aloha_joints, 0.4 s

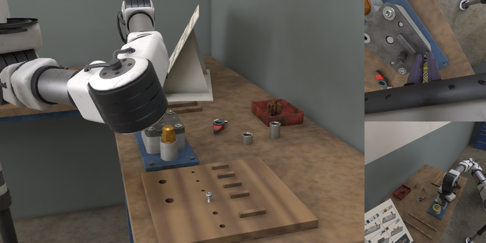R joints 60 92 -69 143 -72 101 -161, 511 50 80, 0 0 -100, -91 41 0, 10. Torso joints 481. Base. Camera 400 -822 383, 21 91 -36, 97 -24 -3
[1.053, 1.601, -1.207, 2.501, -1.259, 1.764, -2.811, 0.09, 0.481, 0.000, 0.000, 0.000]

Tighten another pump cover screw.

[1.063, 1.625, -1.214, 2.504, -1.251, 1.740, -2.640, 0.00, 0.481, 0.000, 0.000, 0.000]
